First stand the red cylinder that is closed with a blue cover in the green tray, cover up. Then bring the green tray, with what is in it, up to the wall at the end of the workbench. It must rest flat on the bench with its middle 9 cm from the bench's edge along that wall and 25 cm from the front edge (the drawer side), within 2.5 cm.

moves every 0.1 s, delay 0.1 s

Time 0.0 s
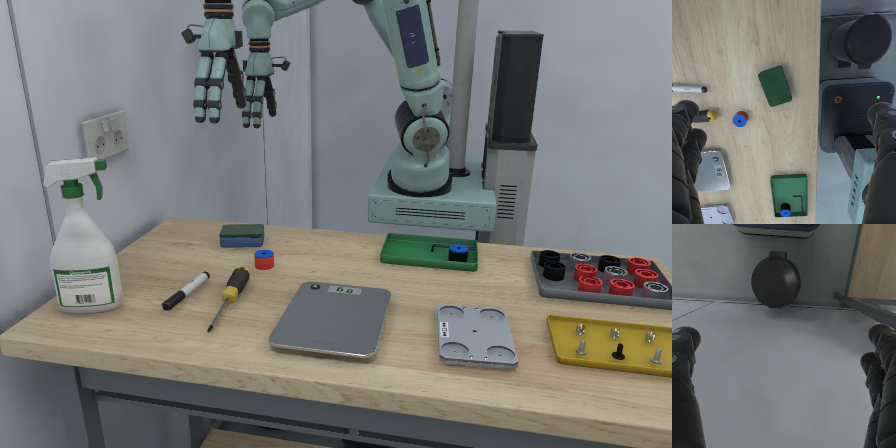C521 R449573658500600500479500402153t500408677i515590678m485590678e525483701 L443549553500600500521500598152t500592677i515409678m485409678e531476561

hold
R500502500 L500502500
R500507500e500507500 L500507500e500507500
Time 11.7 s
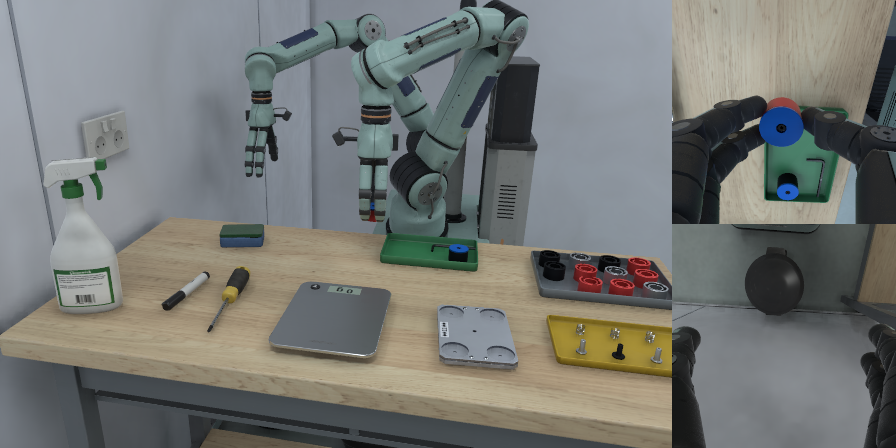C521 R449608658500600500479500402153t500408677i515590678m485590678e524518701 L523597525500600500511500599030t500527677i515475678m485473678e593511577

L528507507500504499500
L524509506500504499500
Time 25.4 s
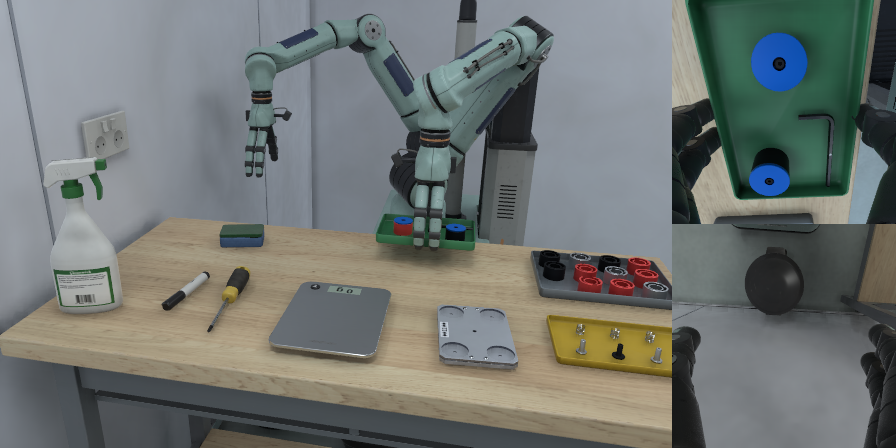C521 R449608658500600500479500402153t500408677i515590678m485590678e525518701 L551608526500600500522500598124t500576676i515430678m485430678e611520589

L493496498500502500500
L490496498500503500500
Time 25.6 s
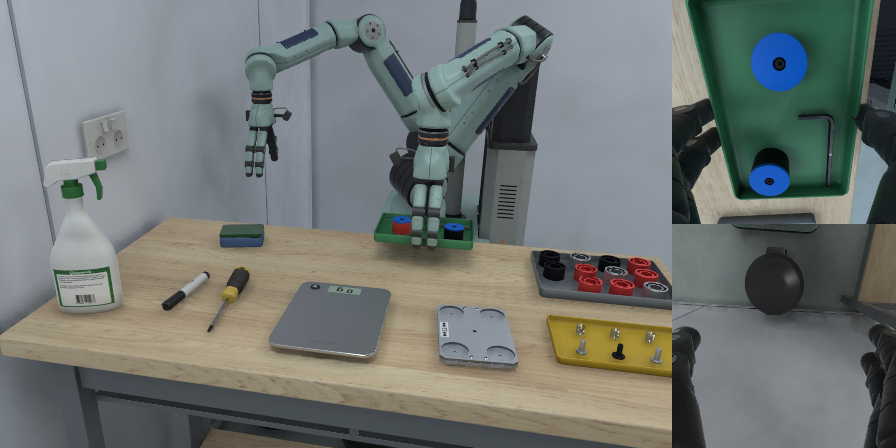C521 R449608658500600500479500402153t500408677i515590678m485590678e525518701 L550607526500600500523500597124t500576676i515430678m485430678e610519588

L488495498500504500500
L487495497500504500500
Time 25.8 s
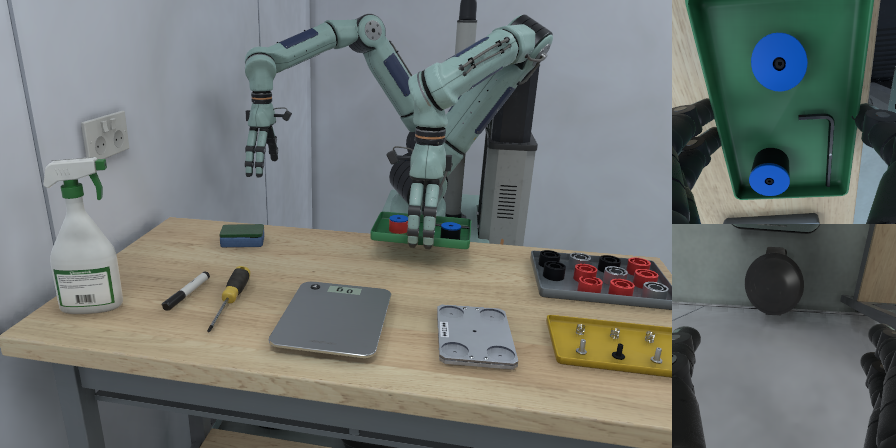C521 R449608658500600500479500402153t500408677i515590678m485590678e525518701 L548607525500600500525500597124t500576676i515430678m485430678e609519587

L485495497500505500500
L483495497500506500500
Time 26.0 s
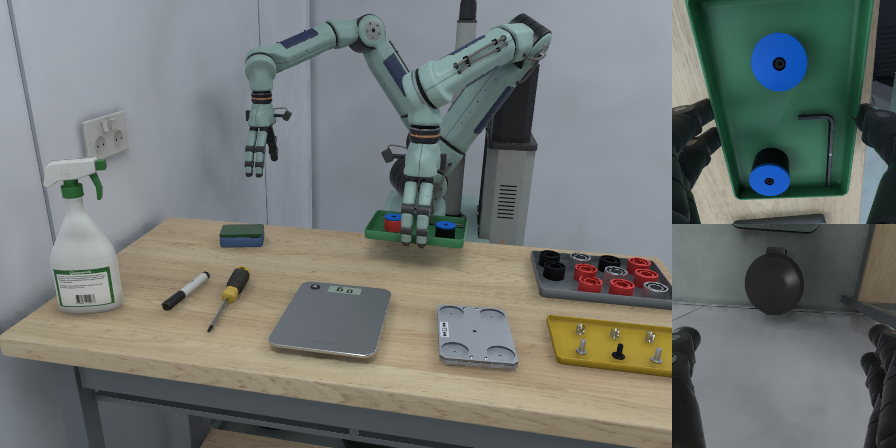C521 R449608658500600500479500402153t500408677i515590678m485590678e525518701 L545606524500600500528500596124t500576676i515430678m485430678e608518585

L480495497500508500500
L478494497500508500500
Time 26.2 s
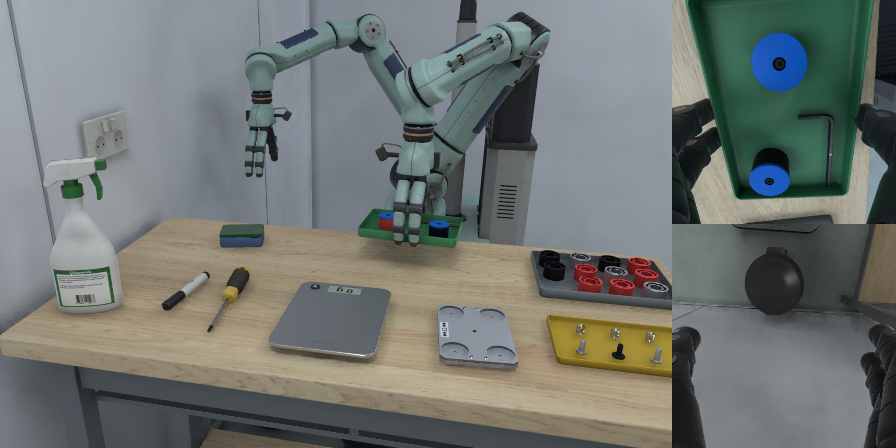C521 R449608658500600500479500402153t500408677i515590678m485590678e525518701 L541605524500600500532500595124t500576676i515430678m485430678e606517582

L477495497500509500500
L475495497500510501500
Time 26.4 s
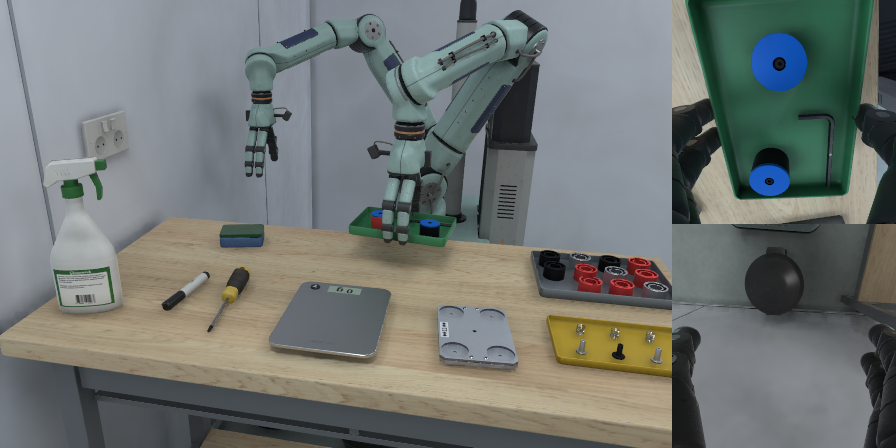C521 R449607658500600500479500402153t500408677i515590678m485590678e525518701 L537604523500600500538500593124t500576676i515430678m485430678e603516579

L473495497500510501500
L472496497500511500500
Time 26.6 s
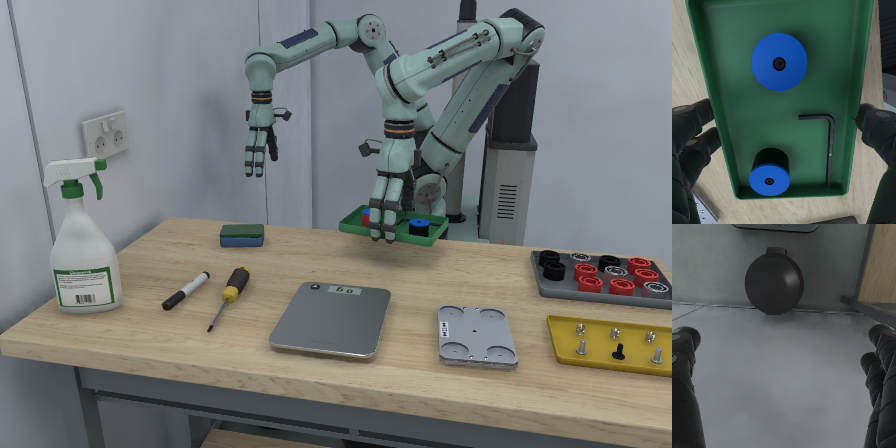C521 R449608658500600500479500402153t500408677i515590678m485590678e525518701 L531603522500600500545500589124t500576676i515430678m485430678e600515575

L471496497500512500500
L471496497500512501500
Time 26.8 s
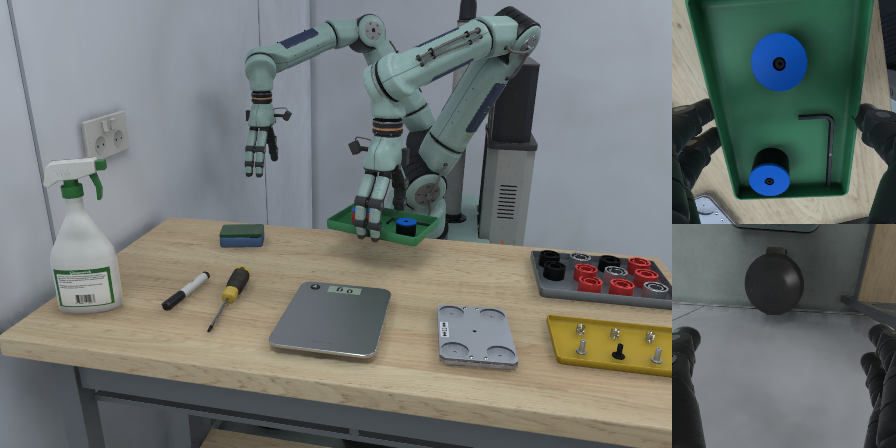C521 R449607658500600500479500402153t500408677i515590678m485590678e525518701 L525602522500600500552500586124t500576676i515430678m485430678e596514572

L469496497500512501500e481498482
L467496498500513500500
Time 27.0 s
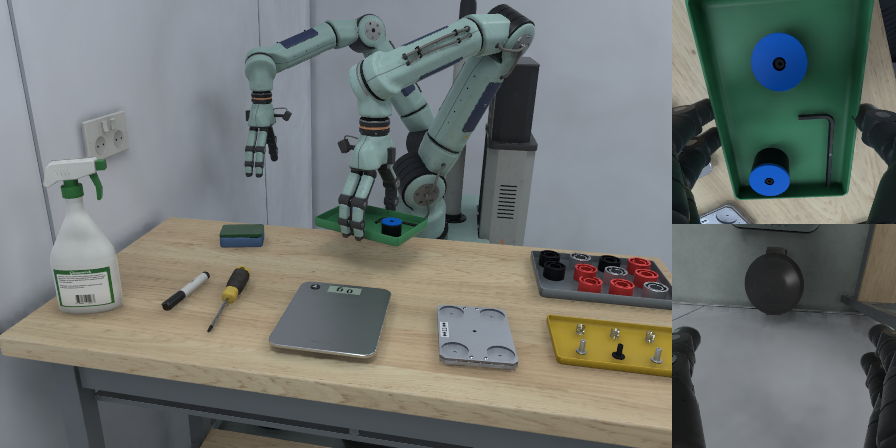C521 R449608658500600500479500402153t500408677i515590678m485590678e525518701 L519601521500600500559500581124t500576676i515430678m485430678e592513568

L465496498500513500500
L465496498499513501500
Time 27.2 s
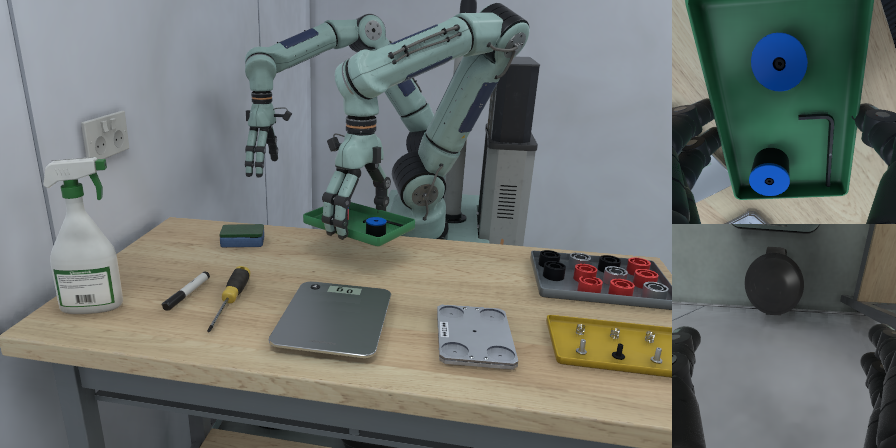C521 R449608658500600500479500402153t500408677i515590678m485590678e525518701 L512600520500600500567499575124t500576676i515430678m485430678e587513564

L465497498499514501500
L465498498500514501500
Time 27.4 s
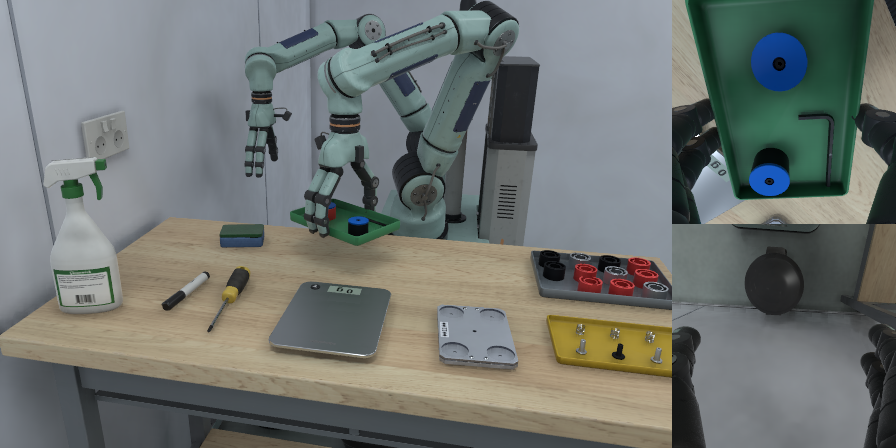C521 R449608658500600500479500402153t500408677i515590678m485590678e525518701 L504600520500600500574500568124t500576676i515430678m485430678e581512561

L463498498500514500500
L463498499500514500500
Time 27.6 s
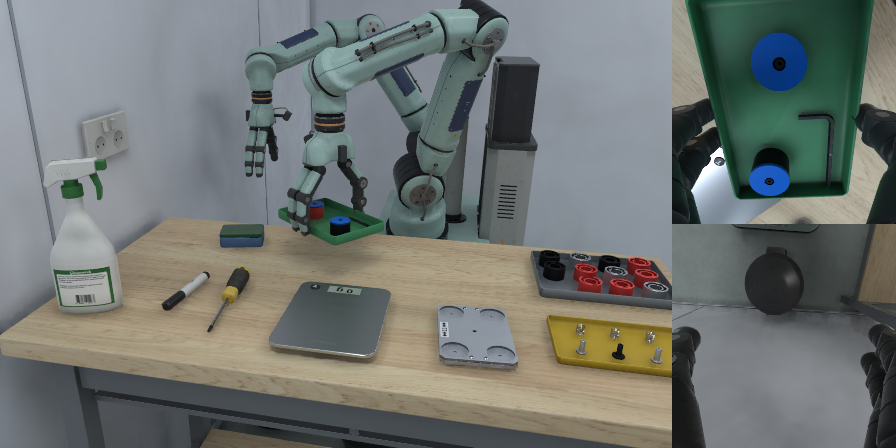C521 R449608658500600500479500402153t500408677i515590678m485590678e525518701 L497599519500600500580500560124t500576676i515430678m485430678e574511559

L462498499500514501500
L462498499500514501500
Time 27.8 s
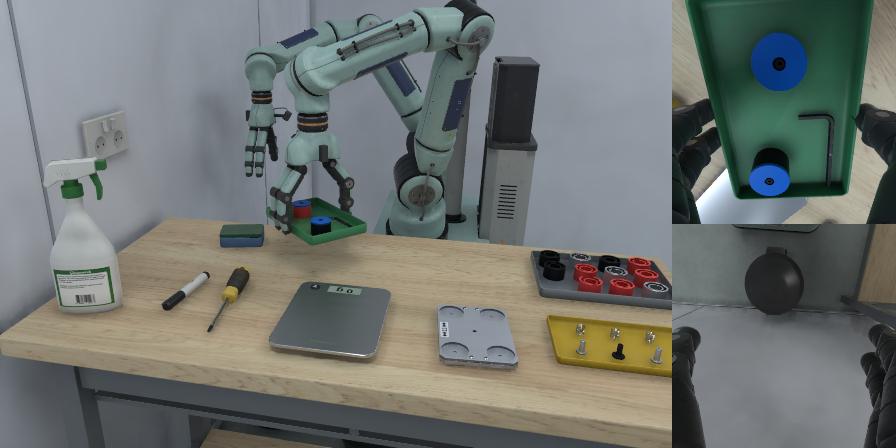C521 R449608658500600500479500402153t500408677i515590678m485590678e525518701 L489599519501600500586499551124t500576676i515430678m485430678e566510557

L461498499499513501500
L461498499499513501500
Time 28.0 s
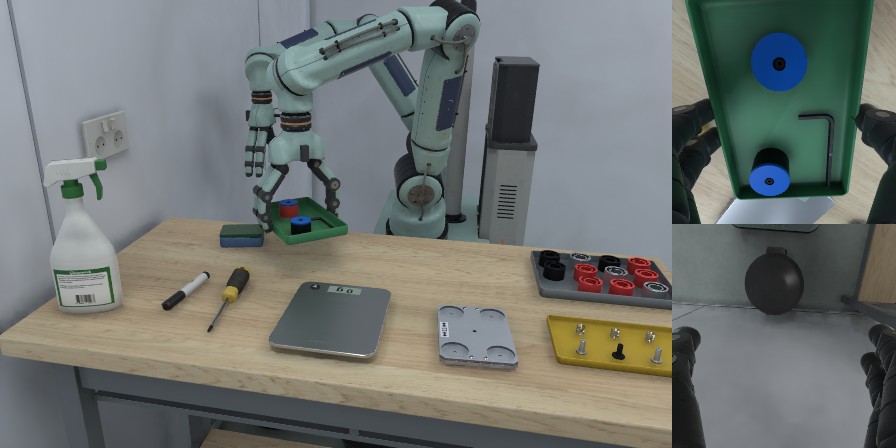C521 R449607658500600500479500402153t500408677i515590678m485590678e525518701 L481599519500600500591499541124t500576676i515430678m485430678e558510557

L462499499500513501500
L462499499500512501500
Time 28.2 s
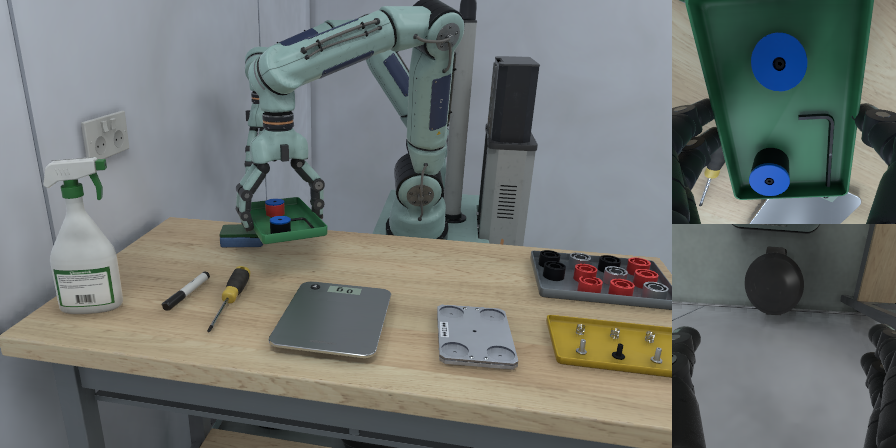C521 R449608658500600500479500402153t500408677i515590678m485590678e525518701 L472598518500600500595500532124t500576676i515430678m485430678e550510557

L462500500500512500500
L462499501500512500500
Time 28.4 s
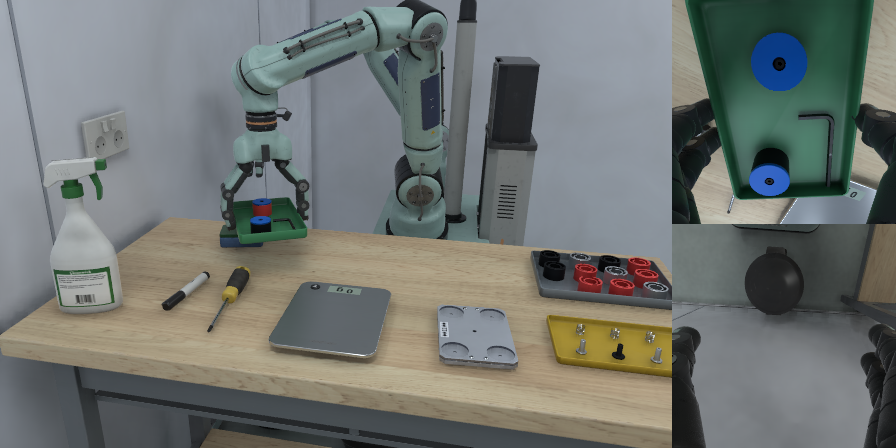C521 R449608658500600500479500402153t500408677i515590678m485590678e525518701 L464598518500600500597500524124t500576676i515430678m485430678e542511557

L463500501500511501500
L463500501499510501500
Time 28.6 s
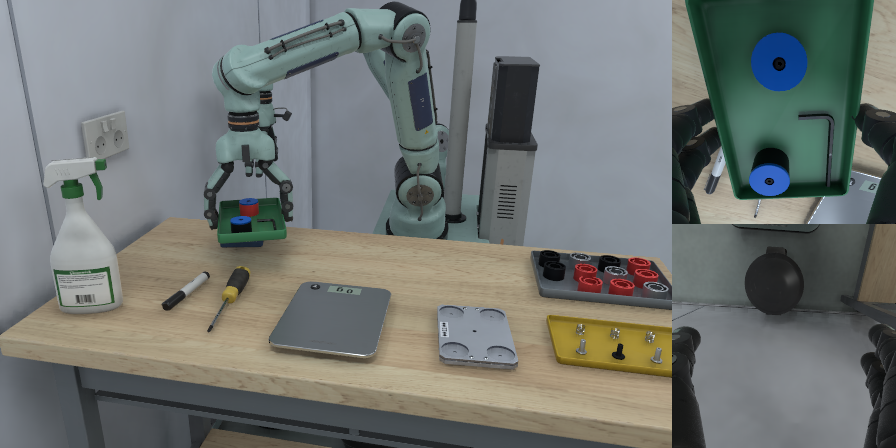C521 R449608658500600500479500402153t500408677i515590678m485590678e525518701 L456598518501600501599499515124t500576676i515430678m485430678e533512558

L464501501499510501500
L465501502500509501500
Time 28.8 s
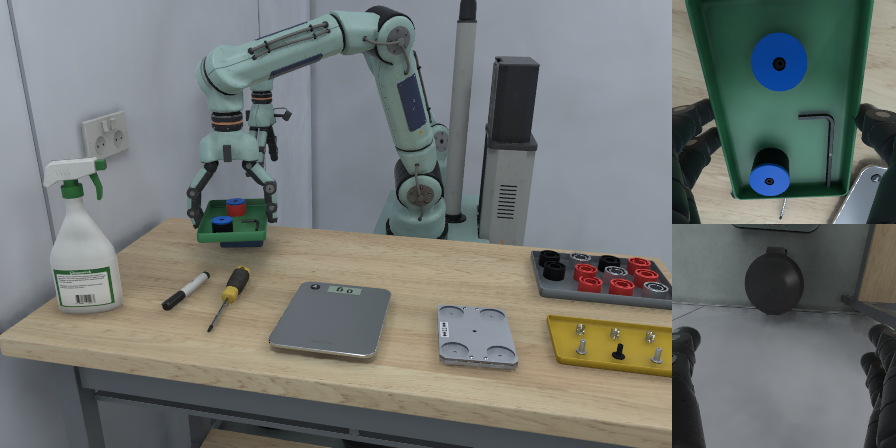C521 R449608658500600500479500402153t500408677i515590678m485590678e525518701 L448599518500600500600500507124t500576676i515430678m485430678e525514559

L466501501500508501500
L467501501500508501500
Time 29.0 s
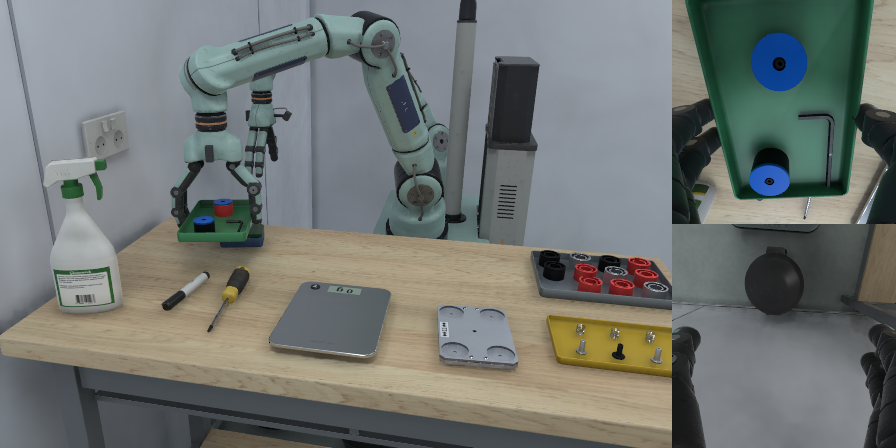C521 R449608658500600500479500402153t500408677i515590678m485590678e525518701 L441599519500600500600500500124t500576676i515430678m485430678e518516559

L469502502500507500500
L471502502500506500500
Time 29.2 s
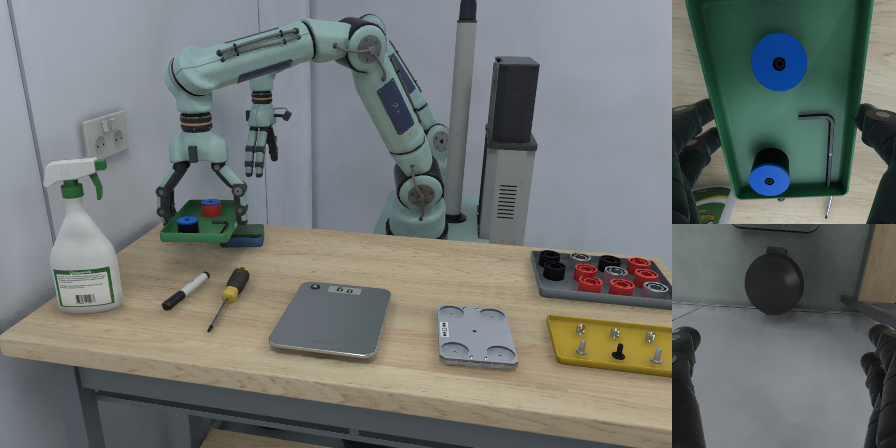C521 R449608658500600500479500402153t500408677i515590678m485590678e525518701 L433599519500600500600500494124t500576676i515430678m485430678e511519560

L472502502499506501500
L473503501499505501500
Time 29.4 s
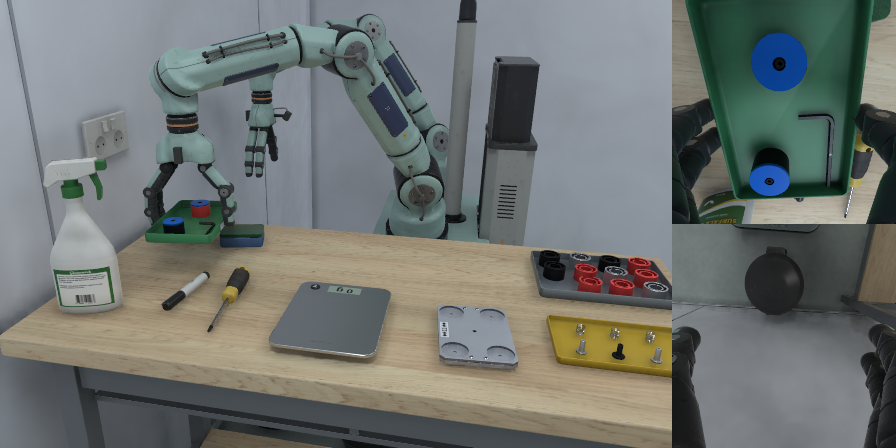C521 R449608658500600500479500402153t500408677i515590678m485590678e525518701 L427600519501600501599500489124t500576676i515430678m485430678e505523560

L475504502500504501500
L477504502500504500500
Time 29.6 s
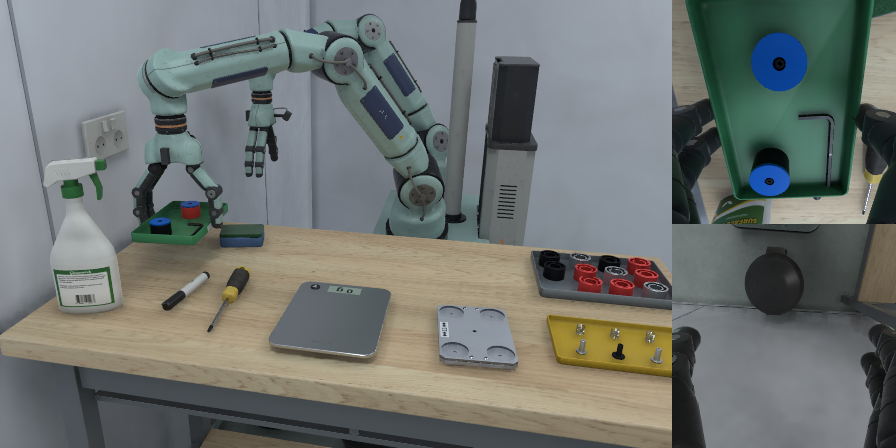C521 R449608658500600500479500402153t500408677i515590678m485590678e525518701 L421600519500600500599500485124t500576676i515430678m485430678e500526560

L480504502500503500500
L481505502500503501500
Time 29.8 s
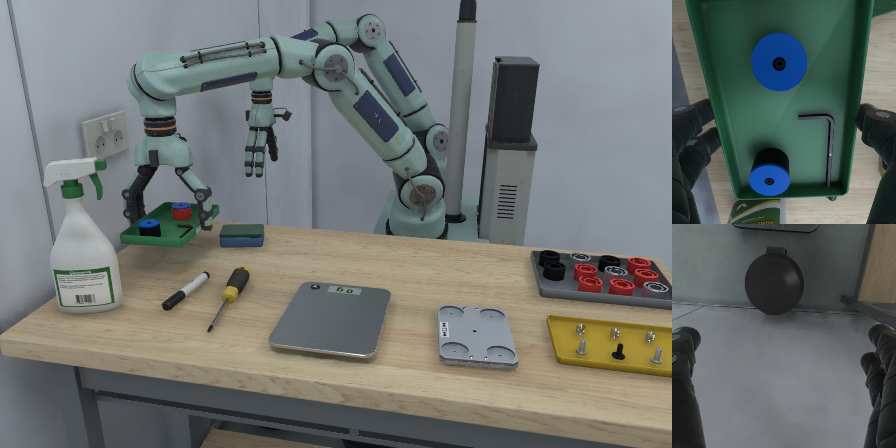C521 R449608658500600500479500402153t500408677i515590678m485590678e525518701 L416602520500600500598500482124t500576676i515430678m485430678e495530560

L483507502
L486507502500501500500
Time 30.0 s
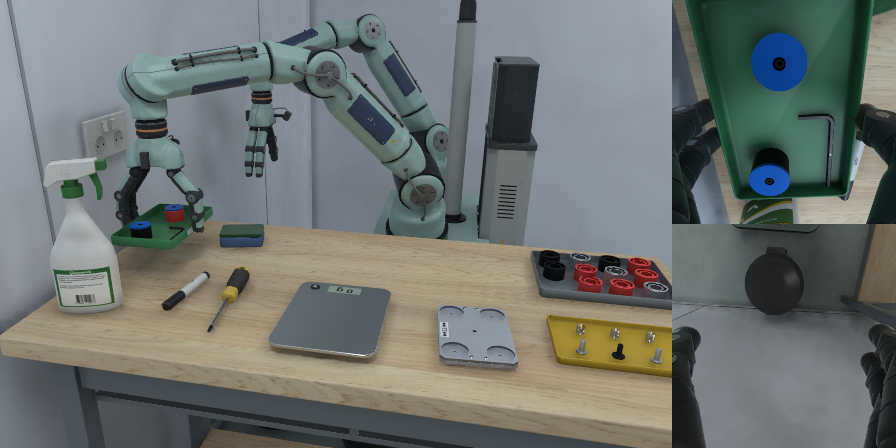C521 R449608658500600500479500402153t500408677i515590678m485590678e525518701 L412603520500600500598500480124t500576676i515430678m485430678e491533560

L489506501500501500500
L492507501
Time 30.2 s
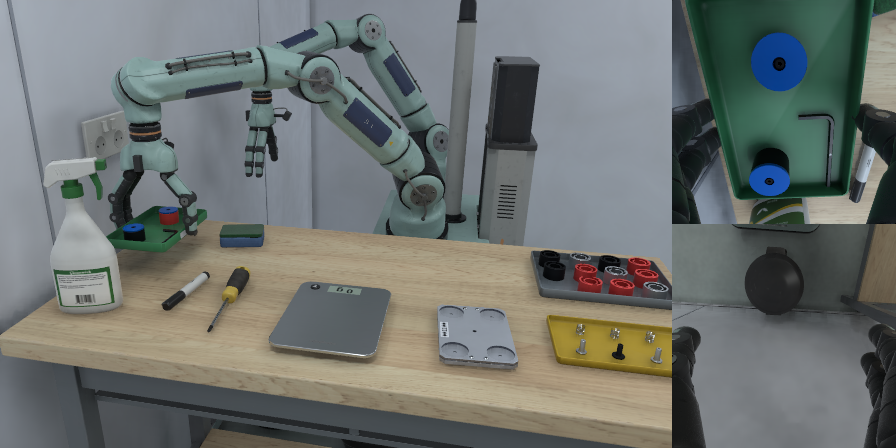C521 R449608658500600500479500402153t500408677i515590678m485590678e525518701 L409604521500600501598500479124t500576676i515430678m485430678e488536560

L495507501
L496505501
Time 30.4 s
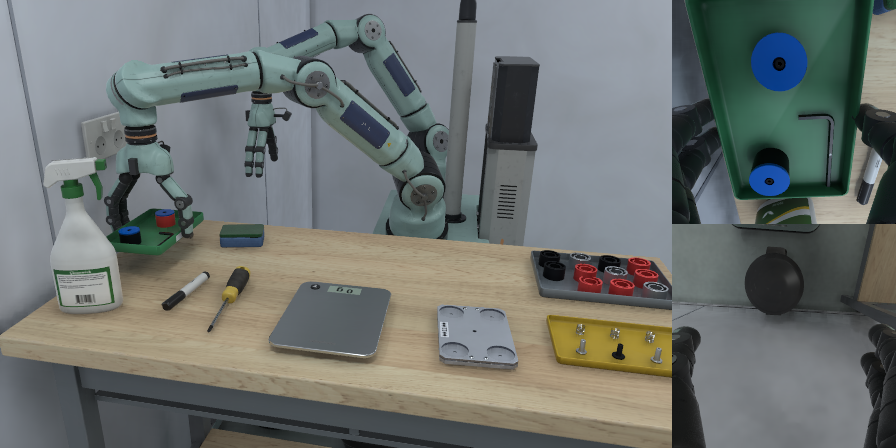C521 R449608658500600500479500402153t500408677i515590678m485590678e525518701 L407606521500600501598500479124t500576676i515430678m485430678e487538560

L498503500
L499502500
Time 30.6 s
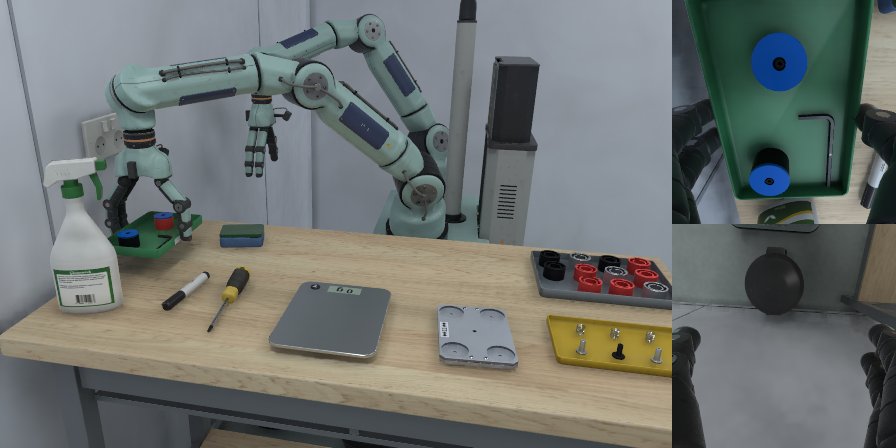C521 R449608658500600500479500402153t500408677i515590678m485590678e525518701 L406608521500600501598500479124t500576676i515430678m485430678e486539560

hold
hold
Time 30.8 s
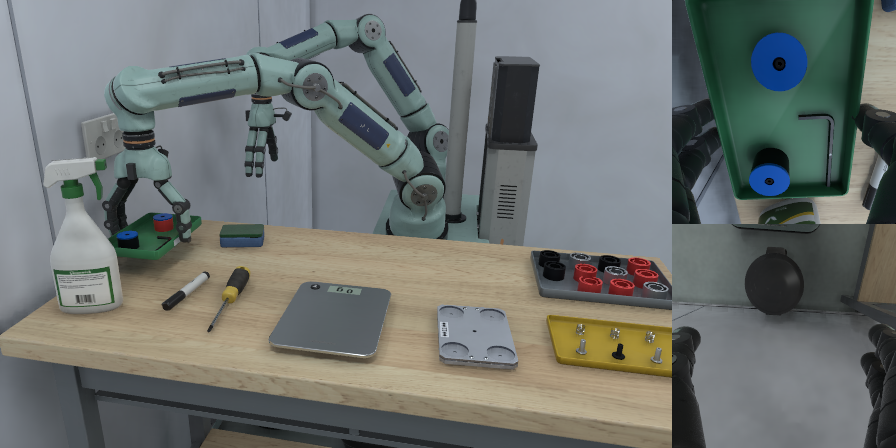C521 R449608658500600500479500402153t500408677i515590678m485590678e525518701 L406608521500600501598500479124t500576676i515430678m485430678e486539560

hold
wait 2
L500500501
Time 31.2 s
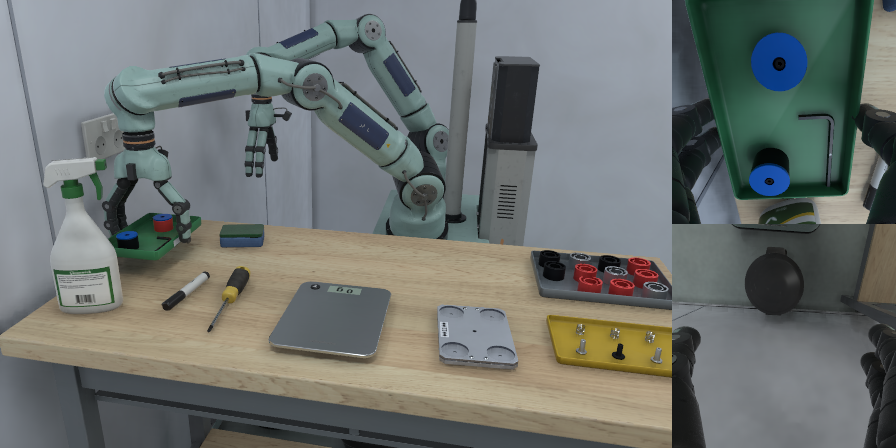C521 R449608658500600500479500402153t500408677i515590678m485590678e525518701 L406608521500600501598500479124t500576676i515430678m485430678e486539560

L500501501
L499503500
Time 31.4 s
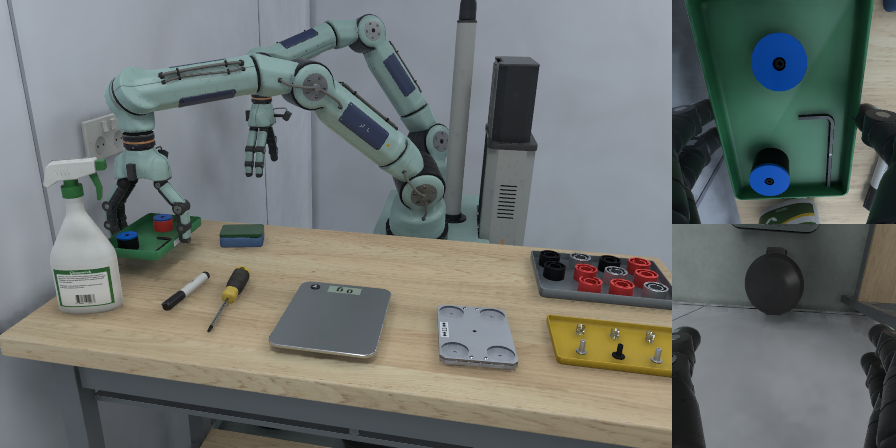C521 R449608658500600500479500402153t500408677i515590678m485590678e525518701 L406609521500600501598500479124t500576676i515430678m485430678e486539560

L499504500
L499506500
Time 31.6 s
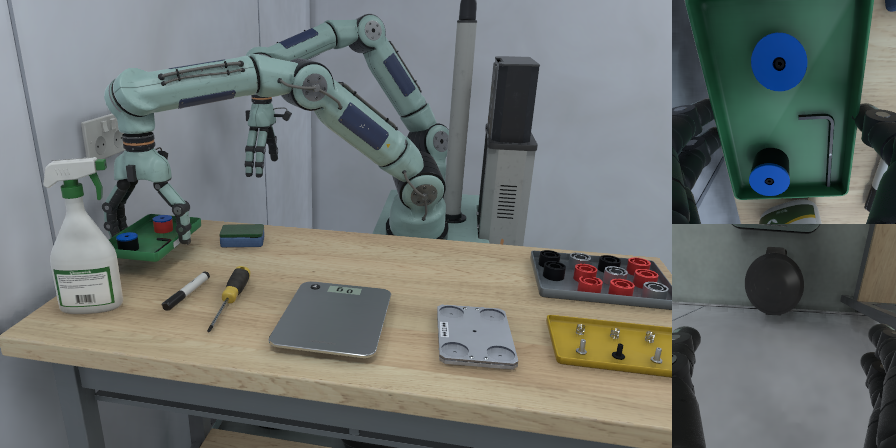C521 R449608658500600500479500402153t500408677i515590678m485590678e525518701 L406609521500600501598500479124t500576676i515430678m485430678e485539560

L499508501
L499509500
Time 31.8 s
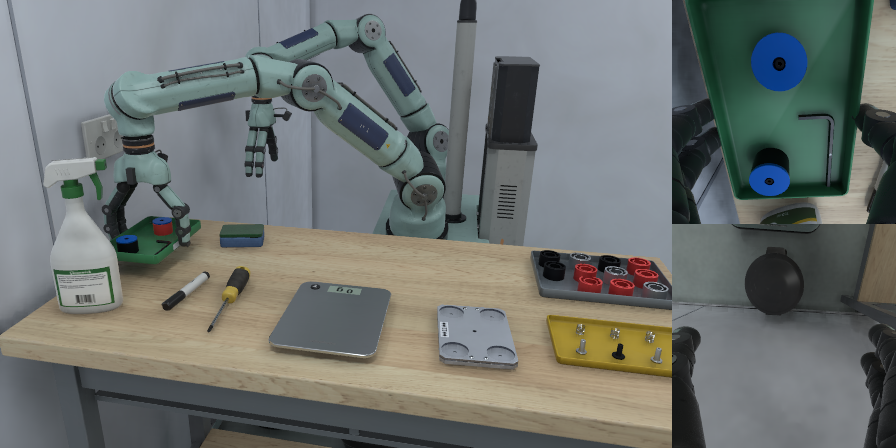C521 R449608658500600500479500402153t500408677i515590678m485590678e525518701 L405611521500600501598500479124t500576676i515430678m485430678e485539560

L499510500
L499509500
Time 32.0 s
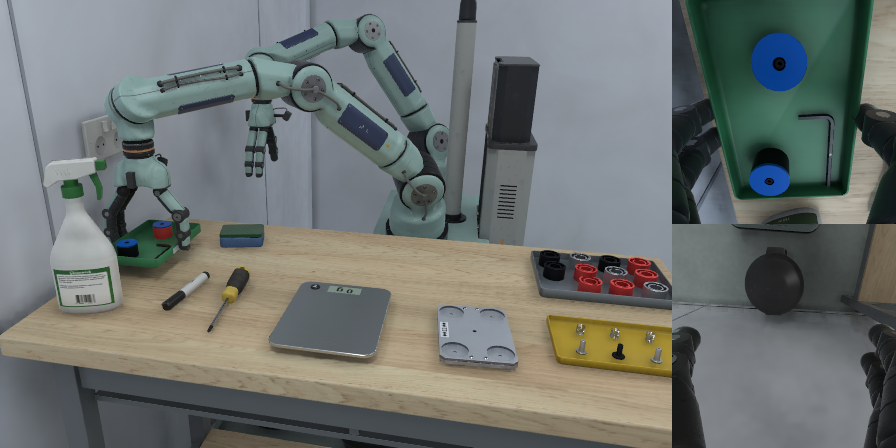C521 R449608658500600500479500402153t500408677i515590678m485590678e525518701 L405613521500600501598500479124t500576676i515430678m485430678e485540560

L499509501
L499509500
